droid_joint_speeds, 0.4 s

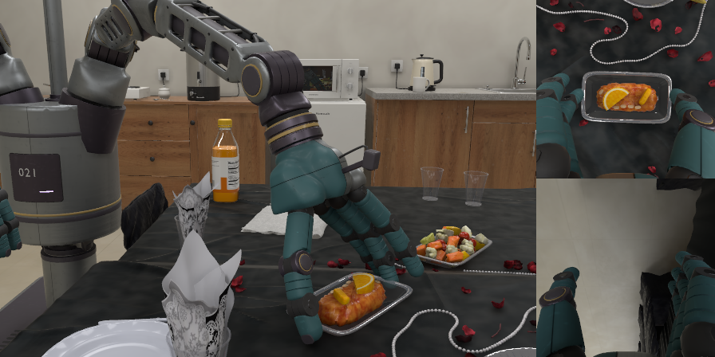R joints -20 63 5 76 -29 52 -48, 742 125 49, 0 0 -100, 0 100 0, 202, tips 0 -119 232, 37 116 235, 0 116 235, -37 116 235. L joints 21 71 -50 38 27 41 100, 854 846 27, 26 37 -89, 80 -59 0, 186, tips 0 111 232, 37 -128 231, 0 -104 236, -37 -143 222. Torso joints 26. Camera 1581 775 364, -97 -7 -22, -8 100 0

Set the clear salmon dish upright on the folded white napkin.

[0.00, 0.00, 0.00, 0.00, 0.00, 0.00, 0.00, 0.00, 0.000, 0.000, 0.000, 0.000, 0.000, 0.000, 0.000, 0.000, 0.000, 0.000, 0.000, 0.000, -0.01, -0.02, 0.00, 0.02, -0.01, 0.01, 0.00, 0.15, 0.000, 0.000, 0.000, 0.000, 0.000, 0.000, 0.000, -0.003, -0.002, 0.000, 0.006, 0.002, 0.000]
